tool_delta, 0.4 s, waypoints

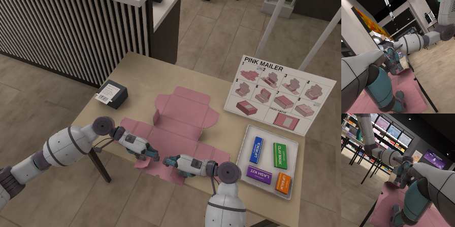R 34 948 353, -53 82 20, -77 -57 30, 31, tips 24 22 135, 25 93 135, 9 54 93. L -61 948 392, 52 83 -21, -77 56 31, 31, tips 24 -22 135, 24 -93 135, 8 -54 93. Base. Camera 993, 2 83 56, 100 -3 0

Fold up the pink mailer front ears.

R499500513489500500501t500500499i500501500m500500500 L499500512511499500499t500499500i500500500m500500501
